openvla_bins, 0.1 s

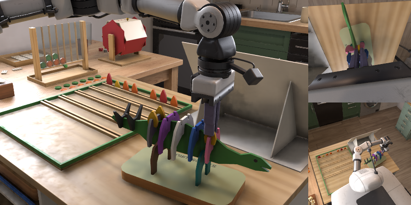R 119 54 732, -1 93 37, -52 31 -79, 5. Base. Camera 487, 0 -93 -37

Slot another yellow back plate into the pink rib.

128 129 129 128 128 128 48 128 128 128
